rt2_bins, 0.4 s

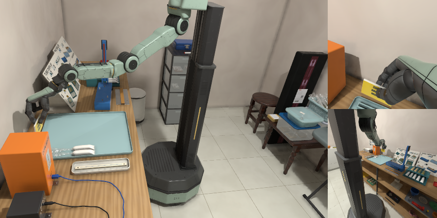R 819 473 178, 8 34 -94, 100 0 9, 1, tips 19 44 148, 30 65 149, 8 64 150, -14 51 67. Base. Camera 475 1508 836, -21 -84 -50, -98 18 9

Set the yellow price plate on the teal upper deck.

0 128 128 139 128 128 128 255 128 128 128 128 128 128 128 128 128 128 128 128 128 128 128
